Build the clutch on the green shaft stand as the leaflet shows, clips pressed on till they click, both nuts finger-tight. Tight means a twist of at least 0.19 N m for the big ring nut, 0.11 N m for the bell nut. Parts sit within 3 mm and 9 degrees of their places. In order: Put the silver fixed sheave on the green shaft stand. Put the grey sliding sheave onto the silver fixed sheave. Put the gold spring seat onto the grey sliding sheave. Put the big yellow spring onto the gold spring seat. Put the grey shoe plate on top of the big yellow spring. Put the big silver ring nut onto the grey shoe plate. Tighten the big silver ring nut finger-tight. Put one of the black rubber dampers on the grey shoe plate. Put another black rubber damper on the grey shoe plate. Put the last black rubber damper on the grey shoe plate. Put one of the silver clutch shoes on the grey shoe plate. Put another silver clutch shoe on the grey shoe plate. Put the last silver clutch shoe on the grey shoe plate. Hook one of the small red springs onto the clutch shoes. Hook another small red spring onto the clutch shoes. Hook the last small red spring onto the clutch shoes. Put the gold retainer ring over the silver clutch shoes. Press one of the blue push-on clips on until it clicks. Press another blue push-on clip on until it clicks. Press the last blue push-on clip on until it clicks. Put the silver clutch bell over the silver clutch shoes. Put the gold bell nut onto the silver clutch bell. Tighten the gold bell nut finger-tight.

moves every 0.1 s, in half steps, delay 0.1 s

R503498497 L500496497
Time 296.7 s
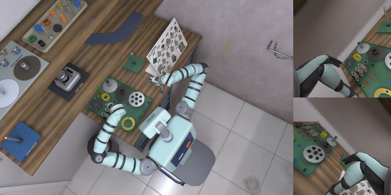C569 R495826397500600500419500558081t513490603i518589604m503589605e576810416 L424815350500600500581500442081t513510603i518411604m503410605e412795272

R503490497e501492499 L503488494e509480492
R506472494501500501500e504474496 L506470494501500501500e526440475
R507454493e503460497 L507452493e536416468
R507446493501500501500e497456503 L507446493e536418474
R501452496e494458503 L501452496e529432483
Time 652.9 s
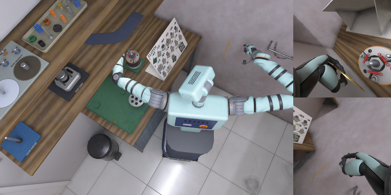C569 R647796436501597526503474597000t528565580i524592602m504534554e687759340 L438831488460591507444482419000t513465590i518458591m506463553e434795395

L500474493506502508500
L499482496
hold
hold
hold
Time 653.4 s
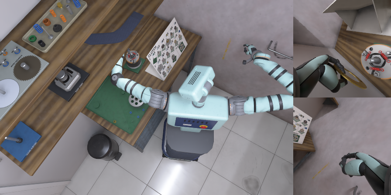C569 R647796436501597526503474597000t528565580i524592602m504534554e687759340 L437827487456589510444481420000t513465590i518458591m506462553e433794394

hold
L504496495506502508500
L506498491510504515500
L507500488511504519500
L508500490512504521500
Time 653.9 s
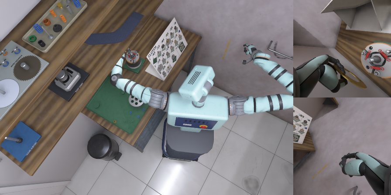C569 R647796436501597526503474597000t528565580i524592602m504534554e687759340 L438827487450585515444481420000t513465590i518458591m506462553e431794391

L509498492512504521500
L508500490512506521500
L508502490509506521500
L508502490511504519500
L508502487512504521500
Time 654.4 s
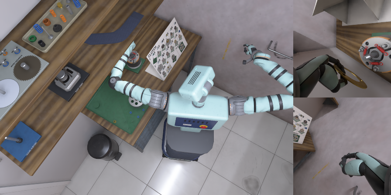C569 R647796436501597526503474597000t528565580i524592602m504534554e687759340 L439828485435571526444478420000t513465590i518458591m506462553e429794387

L510502486512506521500
L511502488512506521500
L510502486512504521500
L510504486510504522500e497504492
L511504488510504522500
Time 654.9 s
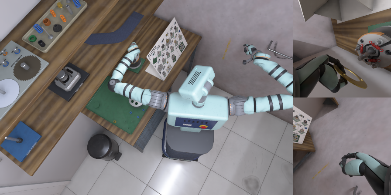C569 R647796436501597526503474597000t528565580i524592602m504534554e687760340 L441829482424553536445476420000t513465590i518458591m506462553e428795384

L512504485512504521500
L513504484512504521500
L513504484512506521500
L512504485512506521500
L512504485512504521500
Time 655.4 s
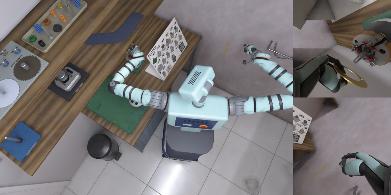C569 R647796436501597526503474597000t528565580i524592602m504534554e687760340 L444830479417533545446474420000t513465590i518458591m506462553e427800381

L513504484511504519500
L513506484511504519500
L513504484511504519500
L513504484511504519500
L513502484511504519500
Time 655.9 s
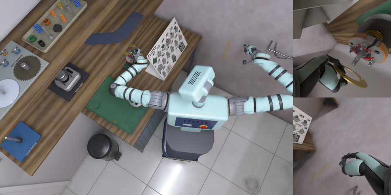C569 R647796436501597526503474597000t528565580i524592602m504534554e687760340 L448832475415513551448472419000t513465590i518458591m506462553e428805379

L513504484511504519500
L512504485508504516500
L506500491505502511500
hold
hold
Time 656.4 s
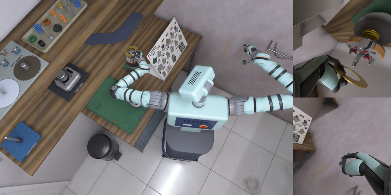C569 R647796436501597526503474597000t528565580i524592602m504534554e687760340 L450833473416497554449471419000t513465590i518458591m506462553e429809378

hold
hold
hold
L499498498
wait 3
L498506497504502499500
L498514494509504499500
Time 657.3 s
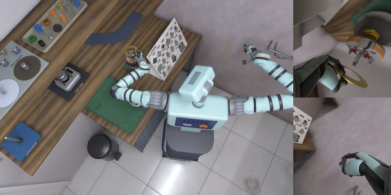C569 R647796436501597526503474597000t528565580i524592602m504534554e687760340 L450833473416497554449471419000t513465590i518458591m506462553e429809377

L497516492512506499500
L498516494512506499500
L499518496509506499500
L499518496507504500500
L499520496
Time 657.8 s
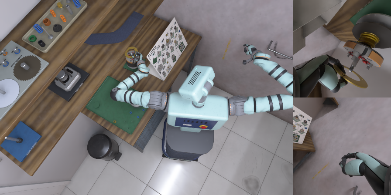C569 R647796436501597526503474597000t528565580i524592602m504534554e687760340 L450838472418493557445479419000t513465590i518458591m506462553e429813374

L501520497
L501520497
L501518497
L499510498
hold
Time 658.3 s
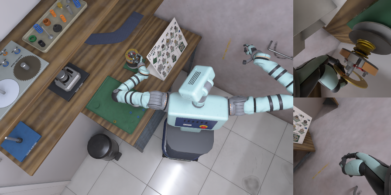C569 R647796436501597526503474597000t528565580i524592602m504534554e687760340 L450844472419492558445480419000t513465590i518458591m506462553e430816374

L502498499
hold
hold
L499498498
L500500500502502499500
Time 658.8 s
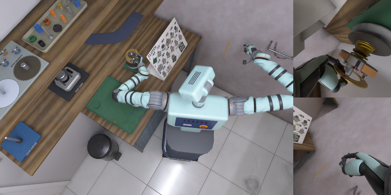C569 R647796436501597526503474597000t528565580i524592602m504534554e687760340 L450845472419492558445480419000t513465590i518458591m506462553e430816374

hold
hold
hold
hold
L501498497
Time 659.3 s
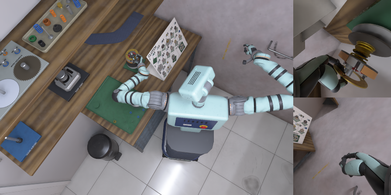C569 R647796436501597526503474597000t528565580i524592602m504534554e687760340 L450845472419492558444481419000t513465590i518458591m506462553e431817374

L501502497
L501504497
L501502497
hold
L500498500
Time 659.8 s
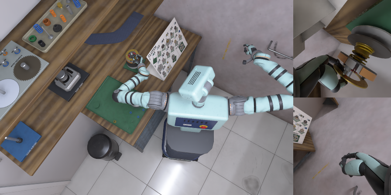C569 R647796436501597526503474597000t528565580i524592602m504534554e687760340 L450846472419492558444481419000t513465590i518458591m506462553e431817374

hold
hold
L501498497
L501500497
L501502497
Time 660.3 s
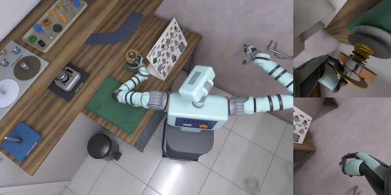C569 R647796436501597526503474597000t528565580i524592602m504534554e687760340 L450847472419492558444481419000t513465590i518458591m506462553e431818374

L499502498
L499500498
hold
hold
L499496496499500498500t502495497i499505497
L498496494497500495500t502497498i499502498m499500502
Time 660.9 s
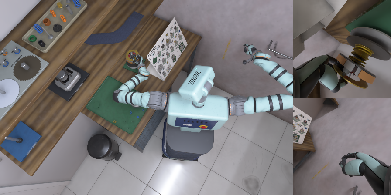C569 R647796436501597526503474597000t528565580i524592602m504534554e687760340 L450848472419492558444481420000t513465590i518458591m506462553e431818374

L497496495497500495500t502506500i499495500m499501505
L498496494497500495500t502502500i499496500m500501505e495486503
L498496494497500495500t501507501i498491501m500501505
L498496494497500495500t500503500i498494500
L498496497497500495500t501509500i498489499m500500504
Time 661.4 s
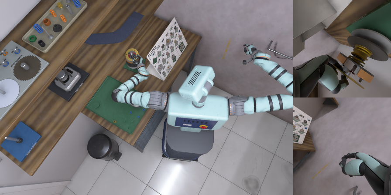C569 R647796436501597526503474597000t528565580i524592602m504534554e687760340 L449848471419498559443481420000t514470591i516452592m506463559e430815373

L498496497498500497500t500503500i498494500m499500505
L498496494498500497500t500506501i498490500m499499505
L498498494498500497500t500504500i498492500m499500504
L497498495498500497500t499509501i497487499
L497496495498500497500t500504500i498493499
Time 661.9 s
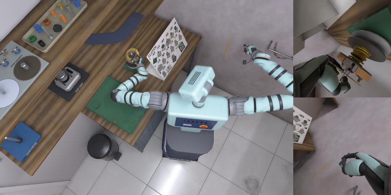C569 R647796436501597526503474597000t528565580i524592602m504534554e687760340 L448848470419503559442481421014t514477591i514439591m505463565e429813373

L501496494t499508499i498491498m500500501
L503496493499500498500t499505500
L503496493t499509501i498489500
L504496495499500498500t500505501i498494500m500500499
L504496495t500508504i498490505m500500497
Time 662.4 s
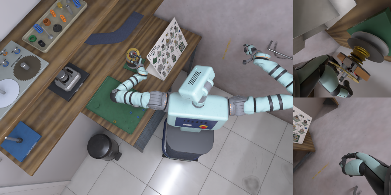C569 R647796436501597526503474597000t528565580i524592602m504534554e687760340 L449848469419505559442480421031t513488592i512425590m505463566e428812372

L503496493t500510509i499486511
Lt499513512i499484510m500500497
Lt502510509i502497508
Lt500506504i502508505
Li502513505
